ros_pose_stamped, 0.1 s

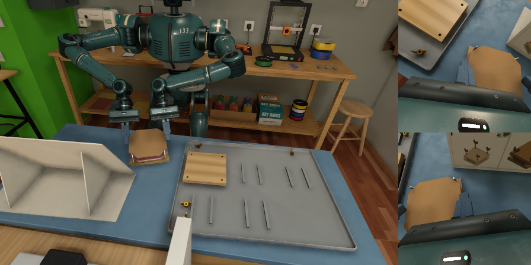R 570 -93 65, 61 17 -78, 34 -94 5, 0. L 519 59 63, 58 23 -78, 37 -93 -1, 0. Base. Camera 1227 251 620, -80 -8 -59, -11 99 3
right_pose: {position: {x: 0.5702, y: -0.0926, z: 0.0655}, orientation: {x: -0.927, y: -0.169, z: -0.333, w: 0.034}}
right_gripper: {position: 0.0000}
left_pose: {position: {x: 0.5189, y: 0.0588, z: 0.0635}, orientation: {x: -0.927, y: -0.176, z: -0.326, w: 0.065}}
left_gripper: {position: 0.0000}
base: {forward: 0.0000, left: 0.0000, turn_left: 0.000}

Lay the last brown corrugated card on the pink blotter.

right_pose: {position: {x: 0.5662, y: -0.0847, z: 0.0603}, orientation: {x: -0.914, y: -0.171, z: -0.364, w: 0.051}}
left_pose: {position: {x: 0.5194, y: 0.0524, z: 0.0590}, orientation: {x: -0.914, y: -0.172, z: -0.362, w: 0.059}}
left_gripper: {position: 0.0004}
base: {forward: 0.0001, left: 0.0001, turn_left: 0.000}
